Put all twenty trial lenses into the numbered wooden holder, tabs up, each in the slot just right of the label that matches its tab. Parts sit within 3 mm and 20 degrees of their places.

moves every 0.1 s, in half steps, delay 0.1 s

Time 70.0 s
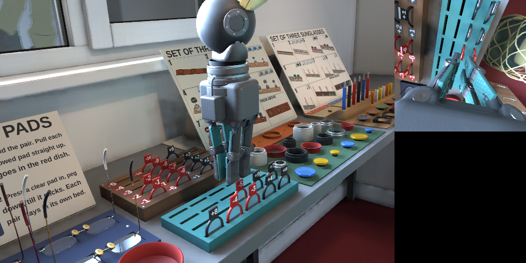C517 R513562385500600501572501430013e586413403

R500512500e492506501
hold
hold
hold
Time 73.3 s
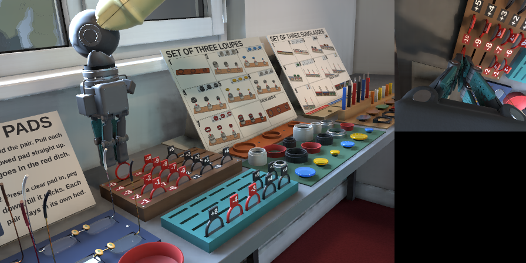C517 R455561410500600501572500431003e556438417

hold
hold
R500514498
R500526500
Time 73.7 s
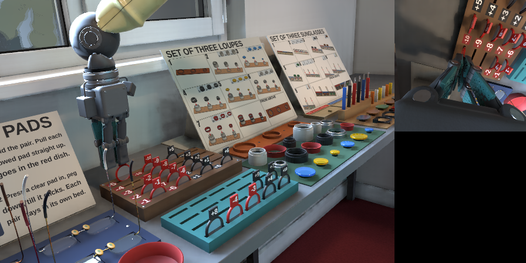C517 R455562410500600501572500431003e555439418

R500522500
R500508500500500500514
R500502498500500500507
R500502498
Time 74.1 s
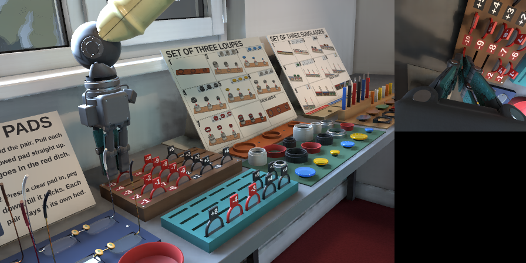C517 R455565410501600501572500431013e554440418

R500500500
R500494500
R500476500
R504456498
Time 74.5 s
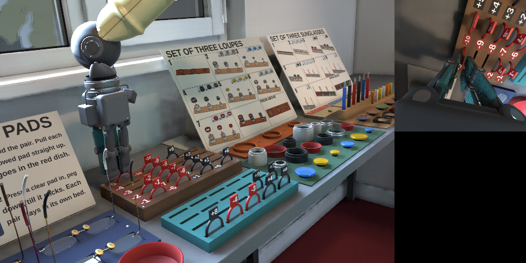C517 R455564410501600501572500431013e554440418

R531452491
R560460482
R579472478
R587480475
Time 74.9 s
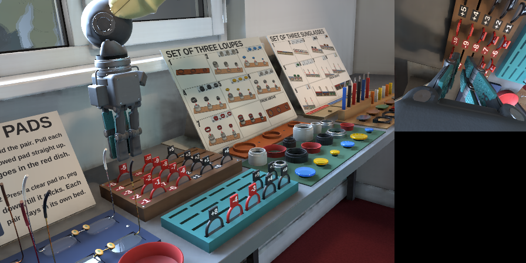C517 R467554407500600501572501431013e566430416

R591488475
R593494475e565460497
R593498473e563464496
R593500473e561466492
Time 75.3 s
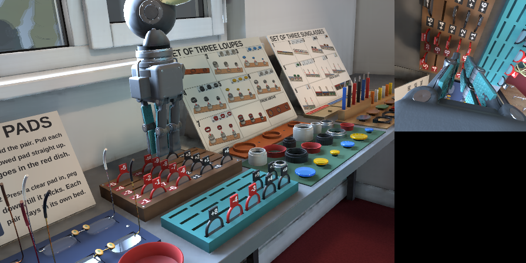C517 R485553402500600501572501430013e577422415

R593504473e559468490
R593506473e555472490
R591510475e554474487
R589512475e550476487
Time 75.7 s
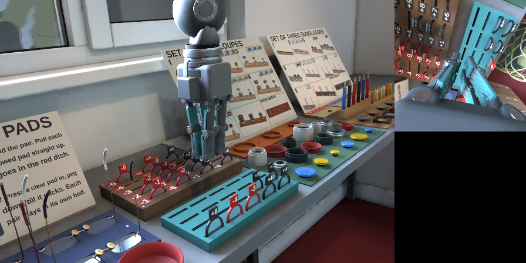C517 R505554397500600501572501430013e590415412

R576514480e539482490
R558518484e521490492
R531542491e484504494
R508560499e452514495
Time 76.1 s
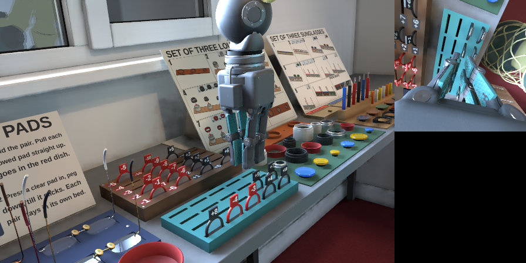C517 R521558393500600501572501430013e599411409

R498544500e462512498
Re488504499
hold
hold
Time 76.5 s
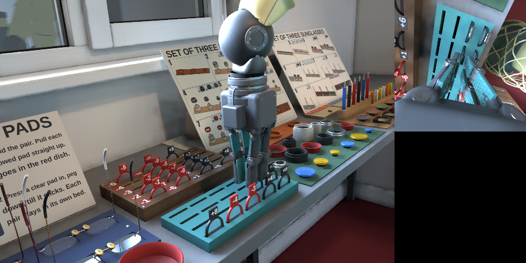C517 R521565393501600501572500430013e592413408

hold
hold
R500500500500500500487
hold
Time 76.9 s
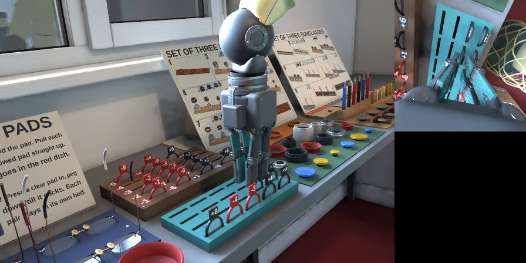C517 R521565393501600501572500430013e592413408

hold
hold
R500496500
R500490500
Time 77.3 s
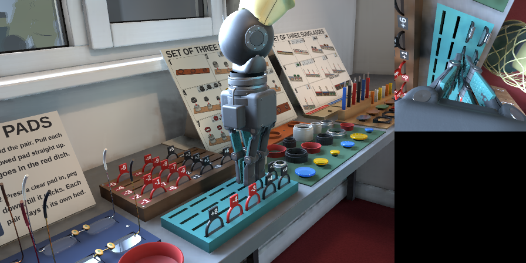C517 R521565393501600501572500430003e592413409

R500478498
R500466498
R490460519
R471462551
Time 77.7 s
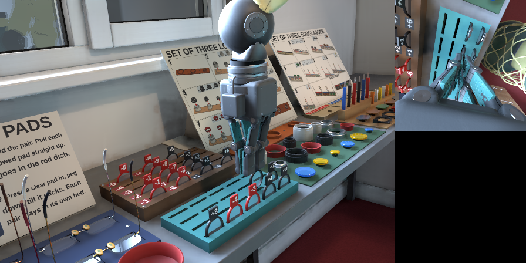C517 R521559393500600501572500430003e596411409

R456468576
R451472587
R450474591
R448478591
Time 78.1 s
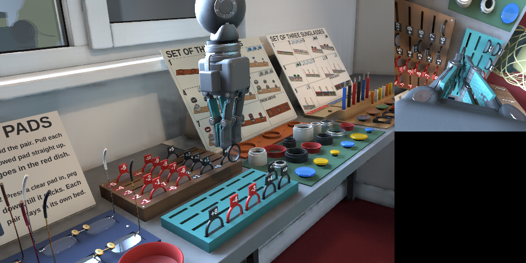C517 R509551413501600500572499430003e600416421

R446486593
R446492593e479532544
R451502585e476534542
R460516572e472532533
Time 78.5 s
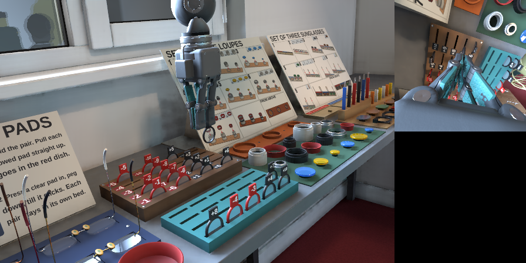C517 R498549433501600500572499431003e596423432

R473532547e471528523
R486544519e473520513
R496544504e476512504
R500532498e484508500
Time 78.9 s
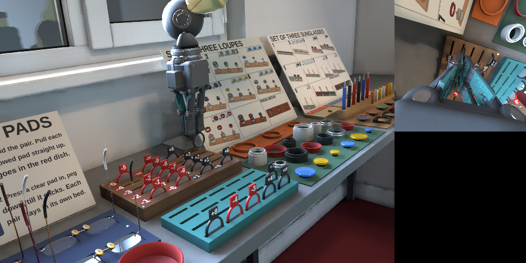C517 R494557439501600500572499431003e591428436

R502518498e492504501
Re498502502
hold
hold
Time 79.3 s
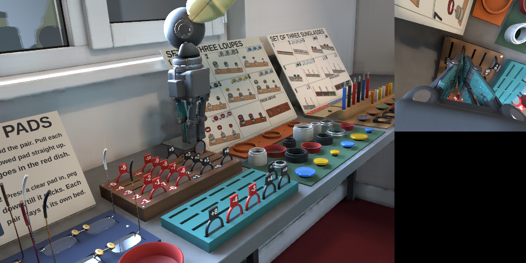C517 R494560439501600501572500431003e588429436

R500514500
R500526500
R498522500
R500508498500500500514
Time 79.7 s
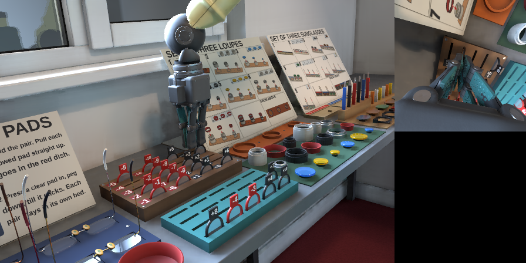C517 R494564439501600500572500431003e586431436

R500500498502500500507
R500500500
hold
hold
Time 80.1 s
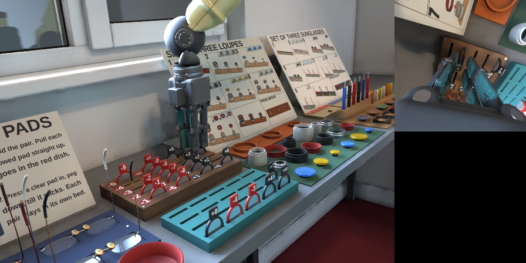C517 R494564439501600501572500431020e586430436

hold
hold
hold
R500496500
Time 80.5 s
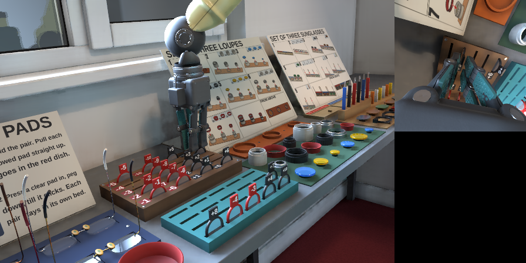C517 R494564439501600501572500431013e586430436

R500476498
R503456494
R518450478
R537458458
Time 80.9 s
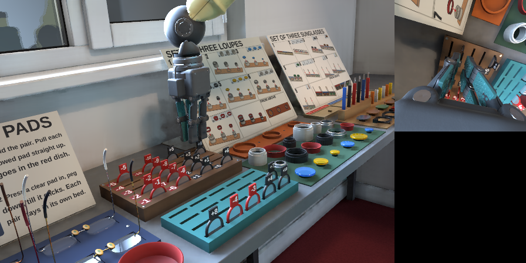C517 R496557437501600501572500431013e591426434

R552468443
R559480434
R561490432e543470474
R561496432e541474474
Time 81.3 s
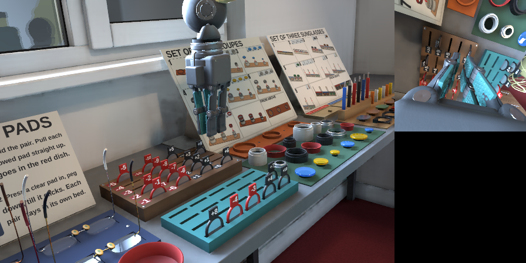C517 R507552425500600502572501430013e598420428

R561502432e533474469
R561508430e528476467
R559516430e520478466
R557524437e511482467
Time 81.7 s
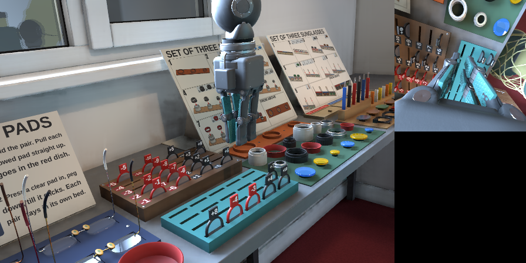C517 R522554408500600502572501430013e607412418

R543524452e502488476
R527524469e493496487
R511538487498500500500e472504497
R502550496e456512501
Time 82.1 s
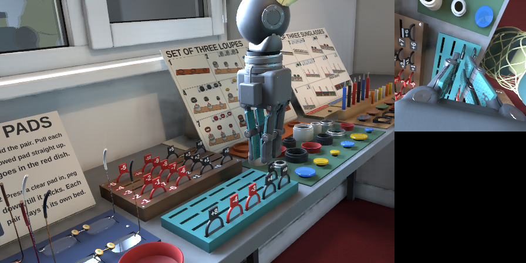C517 R529559401500600502572501430013e607411414

R500536500e468510501
R500510500
hold
hold
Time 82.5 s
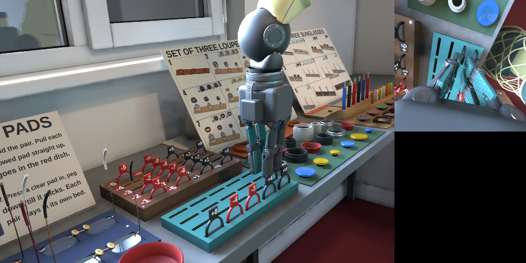C517 R529565401500600501572500430013e600412414

hold
R500500500
R500500500500500500487
hold
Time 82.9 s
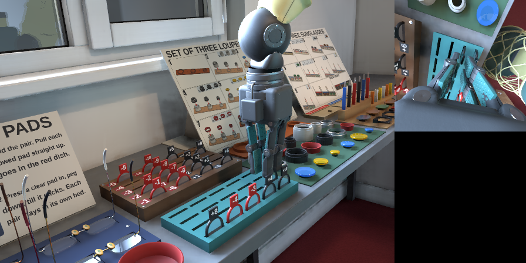C517 R529565401500600501572500430013e601412414

hold
hold
R500496500
R500490500
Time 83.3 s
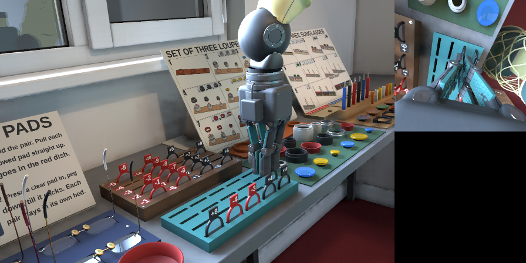C517 R529565401500600501572500430003e600412414

R500478500
R500466498
R489456513
R464452541
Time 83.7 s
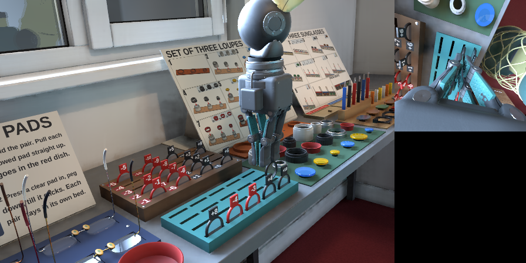C517 R528558402500600501572501430003e607411415

R445454563
R436460572
R434466574
R430476577
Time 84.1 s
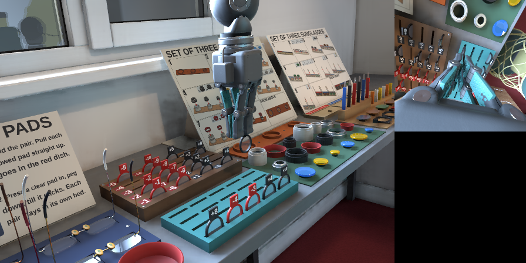C517 R517549415501600500572500430003e608414421

R439498570
R454526552
R473544529
R489552511
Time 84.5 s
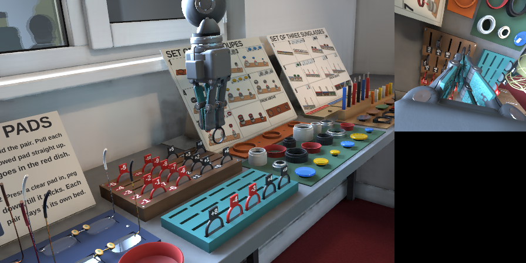C517 R505551428501600500572499430003e601420429

R498548502
R502534498
R500518498
R500506498
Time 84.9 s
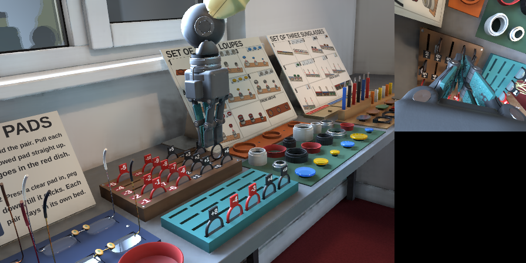C517 R504560429500600501572500430003e593423430

hold
hold
hold
R500514500
R500526500
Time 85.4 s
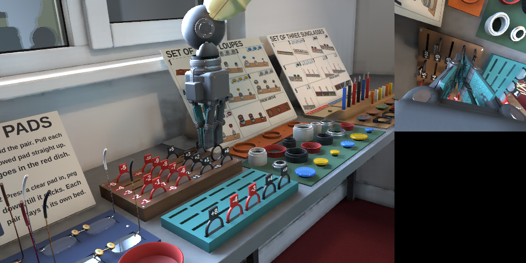C517 R504561429500600501572500430003e593424430

R500522500
R500508500500500500514
R500500500500500500507
R500500500
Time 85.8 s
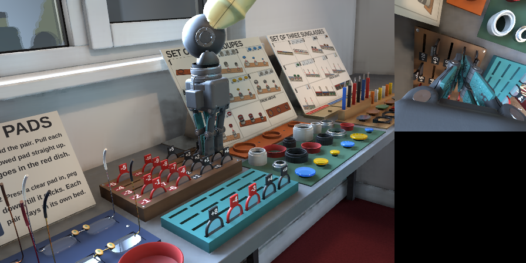C517 R504564429501600501572500430006e591425431

hold
R500496498
R500476498e516494504
R499458494
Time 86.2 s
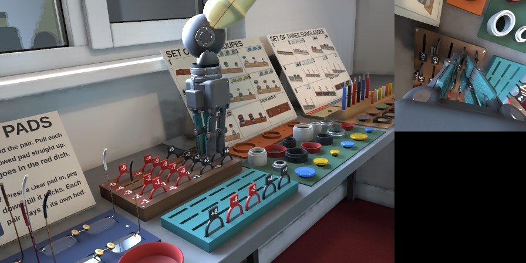C517 R504564429501600501572500430013e591425431

R498462466
R495476433
R493486413
R494492405
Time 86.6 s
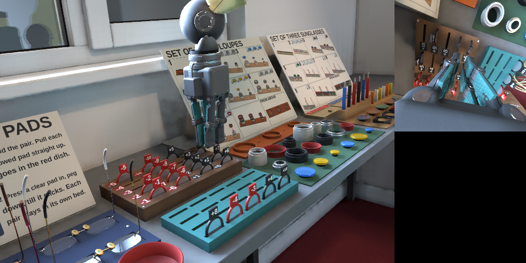C517 R504557422500600501572500430013e594421426

R494496403
R494498403
R494500401
R494502403
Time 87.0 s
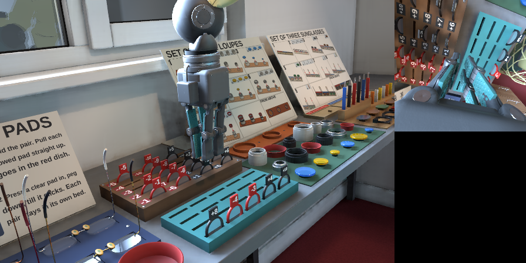C517 R502556401501600502572501430013e588416414

R494504403
R494506403
R494510403
R493512409
